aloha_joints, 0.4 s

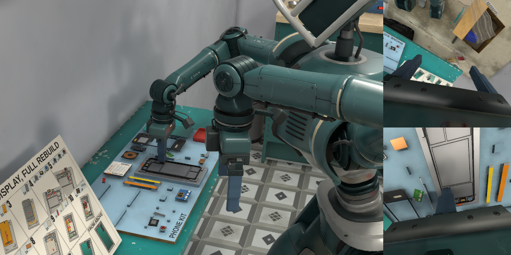R joints 78 68 -98 109 -101 73 -118, 405 -330 825, 0 0 -100, 33 95 0, 0. L joints -6 123 27 128 -53 84 -134, 307 282 1098, 0 0 -100, 0 100 0, 110. Torso joints 380. Base. Camera 456 1147 1625, -8 -90 -43, -100 7 4
[-0.102, 2.142, 0.464, 2.238, -0.926, 1.460, -2.345, 1.00, 1.359, 1.187, -1.715, 1.895, -1.761, 1.275, -2.068, 0.00, 0.380, 0.000, 0.000, 0.000]

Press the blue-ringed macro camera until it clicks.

[-0.105, 2.145, 0.465, 2.236, -0.925, 1.459, -2.345, 1.00, 1.345, 1.180, -1.720, 1.883, -1.769, 1.259, -2.069, 0.00, 0.380, 0.000, 0.000, 0.000]
